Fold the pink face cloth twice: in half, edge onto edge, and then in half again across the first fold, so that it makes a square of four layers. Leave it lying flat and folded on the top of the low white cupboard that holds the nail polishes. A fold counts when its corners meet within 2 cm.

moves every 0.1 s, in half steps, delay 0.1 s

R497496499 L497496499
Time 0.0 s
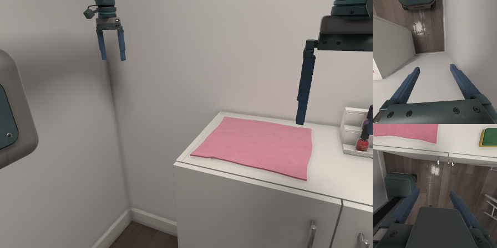C524 R552540336500600500591500458080e528478327 L430540498500600500409500542080e419478475

R498496501 L501496497
R502496504500498500500 L505496497500502500500
R505496509499494498500 L511496495501506497500
R506498517497492499497 L517496494501508497497
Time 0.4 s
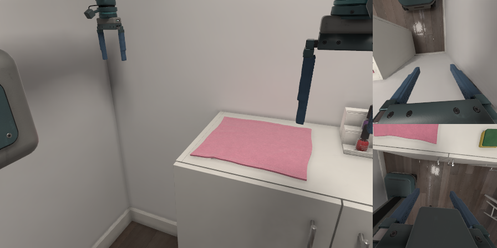C524 R553540337500600500591500459080e529478328 L431540497500600500410500544080e420478475

R508496525497488499500 L524496490501510497500
R512496532497486499495 L532496488503512496500
R515496537496484497505 L538496487503514496500
R517496543496480497490 L544496484503518496496
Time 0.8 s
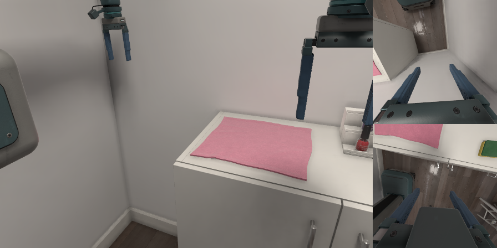C524 R555540343501600497595498468078e531477334 L438540495503600501414502551077e423477473

R520498548495478498500 L548498484502520495500
R523498553495476498500 L553496482502520495497
R523496558495474498500 L560496481504522494500
R524494560494472496497 L563494479504524494497
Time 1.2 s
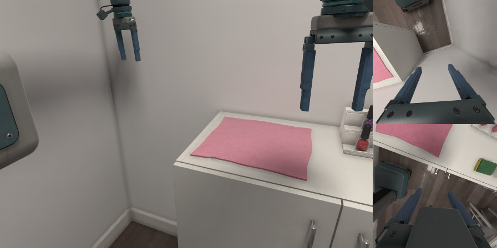C524 R560540354503600494599496485070e535478345 L449540492506600502423504563070e431478469

R525494561494472496507 L568494479503526492500
R528494564495470498497 L570494478503528492497
R530494568494468496500 L570494475503528492500
R530494572494468496494 L573494476503528492497
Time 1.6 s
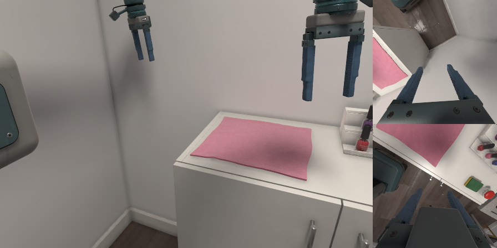C524 R567540369507599489599494508067e540477360 L465540487512599502438506578064e442477465

R528494573494468496504 L575494475503528492500
R529494575492468497505 L577494474504528491497
R530494577492468497500 L577494474505530493500
R532494576494466496504 L577494474503530492497
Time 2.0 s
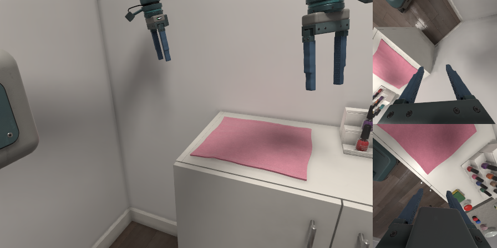C524 R574539386512598486594493533061e545477377 L482539482518598502457506590058e453477461

R531492574494466496500 L575492475503530492500
R528492573494468496490 L573492476504528491497
R528492571494468496497 L573492476504528491500
R528492569494468496500 L571492477503528492497
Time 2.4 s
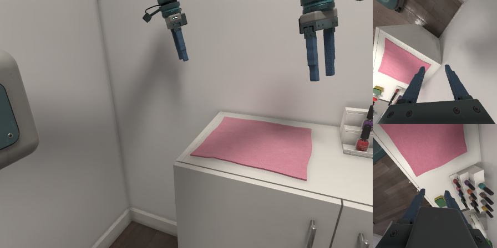C524 R581539402518597484583494556051e550478394 L499539477524597500478506597052e466478458

R528492567494470496500 L569492476503526492500
R527490565494472496495 L565492478504526494500
R525490561494472496500 L562492480504524494500
R525492557494474496493 L560492481503522492496
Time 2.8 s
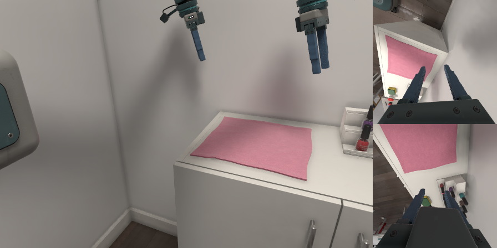C524 R588538417524596484568496574052e554477408 L515538472528596497499504600049e478477456

R521492554495476498500 L553492482502522495500
R518492549495478498500 L550492483502520495500
R517492543496480497500 L544492484502518495500
R515492537496484497497 L538492487502516495497
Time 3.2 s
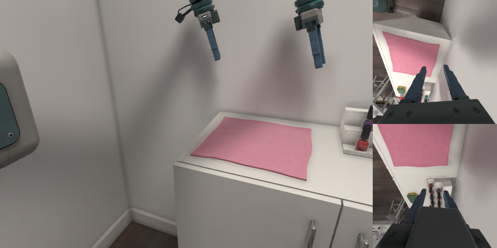C524 R593537429528595484553499585045e557477420 L527537468531595493515502599045e488477455

R512492532496486497500 L532492488502512495507
R509494527499488498500 L524494490501510497500
R505494518499492498500 L516494492501508497500
R503494510499494498500 L512494496501504497500
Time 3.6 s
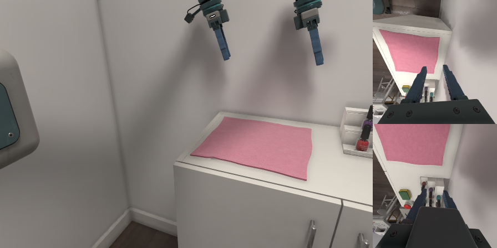C524 R596537436530594485544500590042e559477426 L534537466532594491525501597042e494477455

R501494506 L504494498
hold
hold
L497496499
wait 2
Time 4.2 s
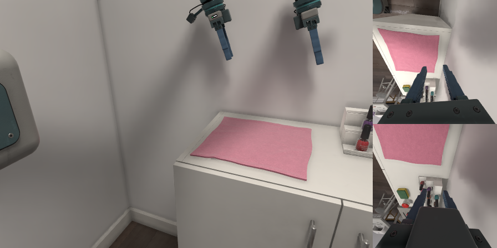C524 R596537437531594486542500591042e559478428 L536537466533594491525500597042e496478455

L497494499
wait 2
R497500499 L497500499
R497510499e502516504 L497512499e502516504
R497522499e502528504 L497524499e502528504
R497532499e502536504 L497532499e502536504
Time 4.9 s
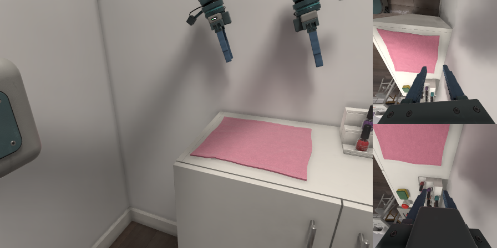C524 R596539437531594486542500591042e559479428 L536539466533594491525500597042e496479455

R497540499e505540502 L497542499e505540502
R497548499e509544500 L497550499e509544500
R499552498e509544500 L497552499e510544502
R497548499e505542502 L497548499e504542503
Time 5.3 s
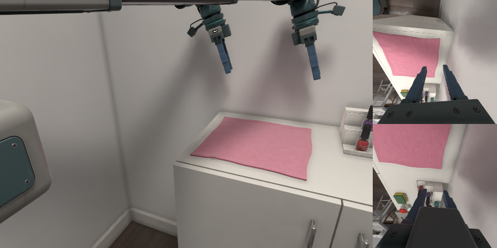C524 R596549437530594486542500591042e559488428 L536549466532594492525500597042e496488454

R497548499e504542503 L497548499e504542503
R496546500e502542504 L497548499e504542503
R497546499e502542504 L497548499e504542503
R497548499e504542503 L497550499e504542503
